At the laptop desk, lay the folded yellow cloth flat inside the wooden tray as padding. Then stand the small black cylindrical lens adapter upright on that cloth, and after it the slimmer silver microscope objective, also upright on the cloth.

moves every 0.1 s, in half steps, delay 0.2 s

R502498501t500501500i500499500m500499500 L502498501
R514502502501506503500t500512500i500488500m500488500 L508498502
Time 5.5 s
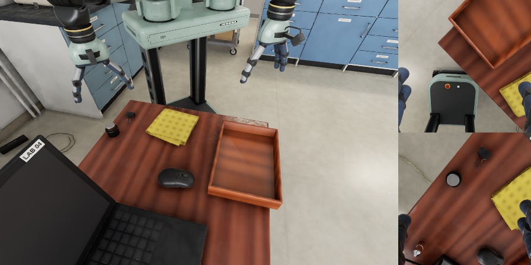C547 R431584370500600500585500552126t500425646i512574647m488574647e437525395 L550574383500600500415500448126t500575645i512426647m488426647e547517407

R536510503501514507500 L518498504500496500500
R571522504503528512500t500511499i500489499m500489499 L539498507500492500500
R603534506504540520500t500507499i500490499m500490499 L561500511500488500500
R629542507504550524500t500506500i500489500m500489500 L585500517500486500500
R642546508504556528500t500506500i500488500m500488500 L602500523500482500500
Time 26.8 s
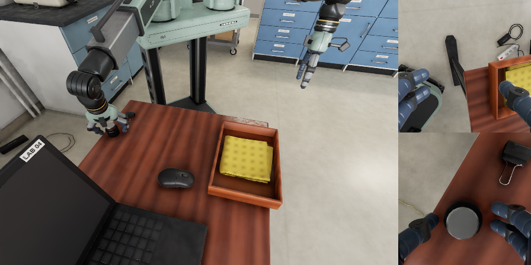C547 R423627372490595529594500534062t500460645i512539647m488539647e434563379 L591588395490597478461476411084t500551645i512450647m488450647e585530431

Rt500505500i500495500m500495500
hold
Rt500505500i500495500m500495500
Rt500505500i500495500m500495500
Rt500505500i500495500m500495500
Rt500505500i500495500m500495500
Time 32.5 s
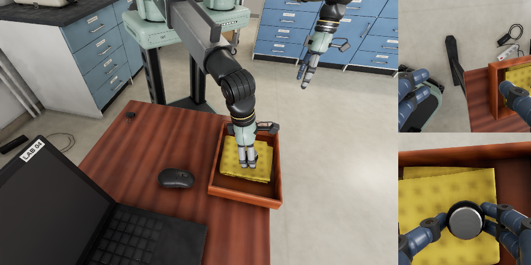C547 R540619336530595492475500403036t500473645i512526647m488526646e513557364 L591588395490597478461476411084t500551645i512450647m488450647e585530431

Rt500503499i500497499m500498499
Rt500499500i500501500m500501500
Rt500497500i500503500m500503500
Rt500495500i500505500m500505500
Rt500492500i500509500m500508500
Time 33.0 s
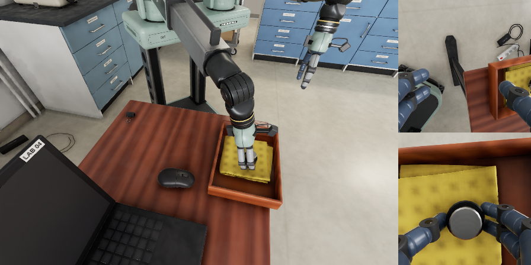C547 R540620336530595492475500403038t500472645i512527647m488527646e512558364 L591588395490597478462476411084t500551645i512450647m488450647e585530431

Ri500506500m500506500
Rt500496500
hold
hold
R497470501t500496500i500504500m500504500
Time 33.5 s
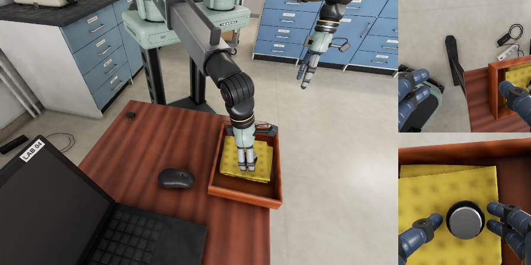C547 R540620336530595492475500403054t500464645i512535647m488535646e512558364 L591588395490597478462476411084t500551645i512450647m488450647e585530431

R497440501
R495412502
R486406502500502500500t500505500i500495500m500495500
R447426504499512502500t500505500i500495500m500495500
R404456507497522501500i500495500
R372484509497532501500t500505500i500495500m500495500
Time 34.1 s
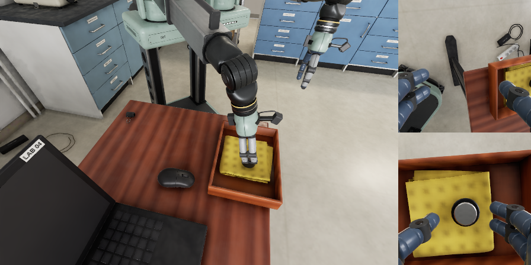C547 R539608337530595492474500403059t500461645i512537647m488538646e511548364 L591588395490597478462476411084t500551645i512450647m488450647e585530431

R360494508496536500500t500505500i500495500m500495500
R355500508496536500500t500503500i500497500m500498500
R355502508496536500500t500502500i500498500m500498500
R354502510496536500500t500505499i500496499m500497499
R354502510494538499500t500500501i500499500m500500501
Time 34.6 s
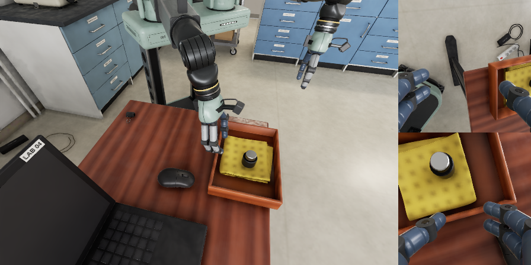C547 R510603338526595482451497413044t500469645i512530647m488530646e485543374 L591588395490597478462476411084t500551645i512450647m488450647e585530431

R354502510494538499500t500500501m500499500
R355502508493536497500
R355502508493536497500
R354502505493536497500
R356502497492536494500t500500499
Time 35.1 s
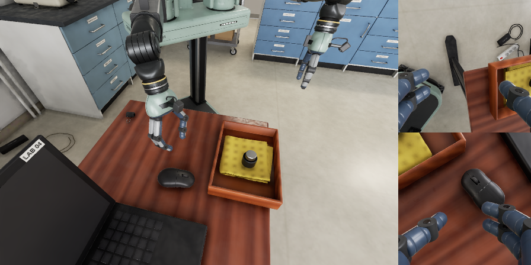C547 R477603340522593471429495430042t500470646i512529647m488529646e461545383 L591588395490597478461476411084t500551645i512450647m488450647e585530431

R357502485492536494500
R362502465490536493500
R369502446490536493500
R377502428491534491500
R386502417491532491500
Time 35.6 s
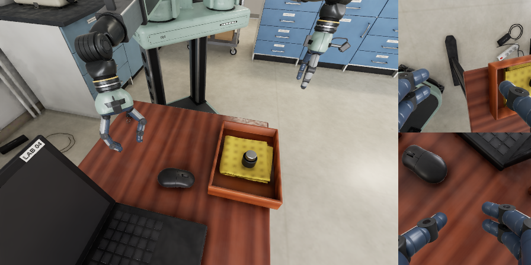C547 R446604336517590460412495453042t500470645i512529647m488529646e437547384 L591588395490597478462476411084t500551645i512450647m488450647e585530431

R399512414493530492500
R414522419493526492500
R442536440494518495500
R472542465
R492532488
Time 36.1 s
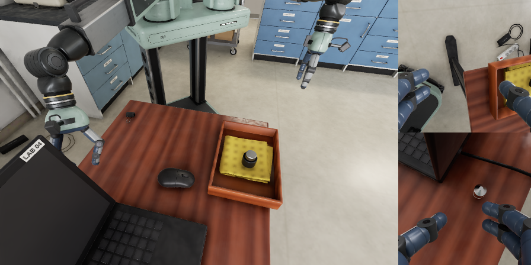C547 R424606319513587452404499472042t500470645i512529647m488529646e423550372 L591588395490597478461476411084t500551645i512450647m488450647e585530431

hold
hold
hold
hold
hold
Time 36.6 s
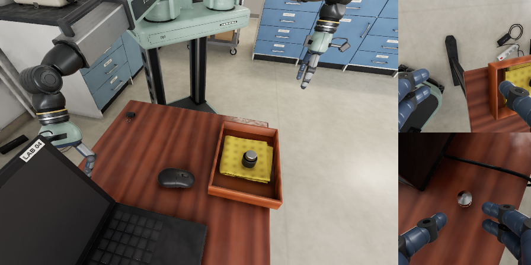C547 R420613315512586450403500476042t500470645i512529647m488529646e420556369 L591588395490597478461476411084t500551645i512450647m488450647e585530431

hold
R503496499
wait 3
R502514490
R505532480
R506548472
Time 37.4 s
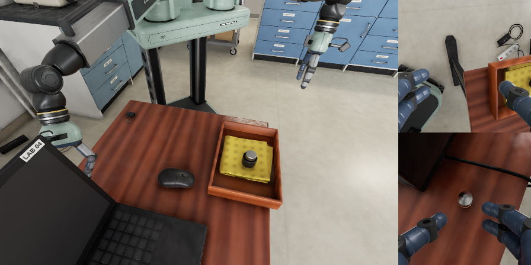C547 R421613314512586450403500476042t500470645i512529647m488529646e420557369 L591588395490597478461476411084t500551645i512450647m488450647e585530431

R507554470
R507552470
R508544473
R506528483
hold
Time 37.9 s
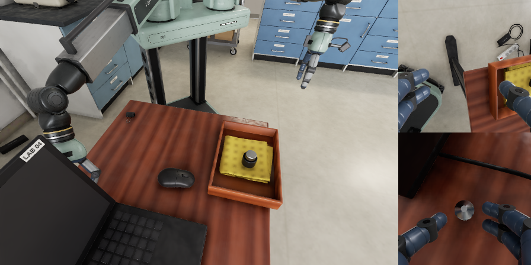C547 R422624308512586450403500476042t500470645i512529647m488529646e421566362 L591588395490597478461476411084t500551645i512450647m488450647e585530431

hold
hold
Rt500504500i500495500m500496500
hold
Rt500504500i500495500m500496500
Rt500504500i500495500m500496500
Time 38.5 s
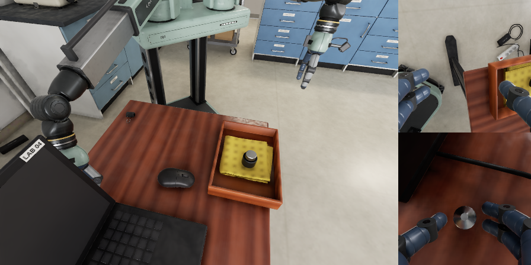C547 R422626307512586450403500476041t500470645i512528647m488528646e421568361 L591588395490597478461476411084t500551645i512450647m488450647e585530431

Rt500504500i500495500m500496500
Rt500504500i500495500m500496500
Rt500504500i500495500m500496500
Rt500504500i500495500m500496500
Rt500504500i500495500m500496500
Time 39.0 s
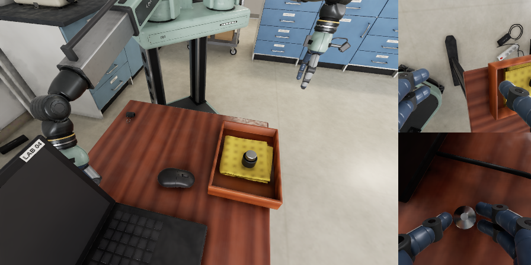C547 R422626307512586450403500476026t500477645i512520647m488522646e421568361 L591588395490597478461476411084t500551645i512450647m488450647e585530431

Rt500504501i500495500m500496501
Rt500499500i500499499m500496500
Ri500500499m500495500
Rm500494500
Rt500503499i500498499m500499499
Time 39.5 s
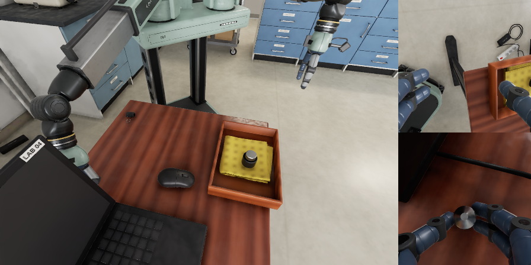C547 R422626307512586450403500476019t500480646i512516647m488516647e421568361 L591588395490597478461476411084t500551645i512450647m488450647e585530431

Rt500508498i500495499m500498499
Rt500511497i500493498m500497498
Rt500509497m500496498
Rm500495498
Rt500507498
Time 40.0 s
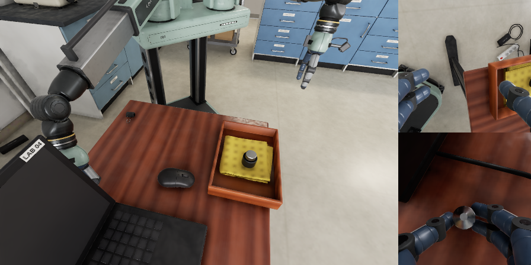C547 R422626307512586450403500476017t500481645i512515646m488515647e421568361 L591588395490597478461476411084t500551645i512450647m488450647e585530431

hold
hold
R499474502
R500448509
R503418532
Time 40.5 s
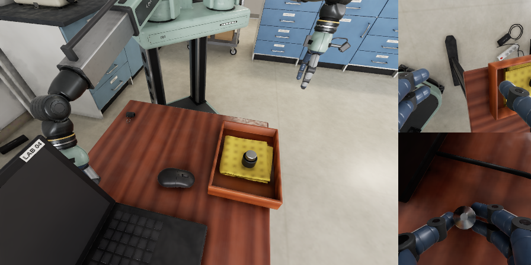C547 R422625307512586450403500476017t500481645i512515646m488515646e421567361 L591588395490597478461476411084t500551645i512450647m488450647e585530431

R509408561
R532420594t500508497i500493498m500494498
R555444614500502500500t500509497i500492498m500493498
R573460624t500510496i500491497m500492497
R581468625
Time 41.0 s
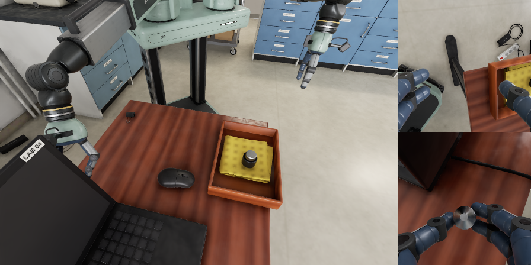C547 R427609321512586450403500477017t500482645i512515646m488515646e426553376 L591588395491597478461476411084t500551645i512450647m488450647e585530431

R588470620501502498500
R598474611
R612480596503502499500
R627484578502502501500
R638490555
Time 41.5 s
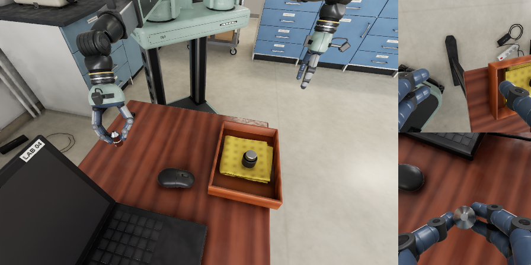C547 R444603345511586450402500478016t500482645i512515646m488515646e440549398 L591588395491597478461476411084t500551645i512450647m488450647e585530431

R644496536500502500500
R650500519501504498500
R652504510
R652504504
R653506502500502500500
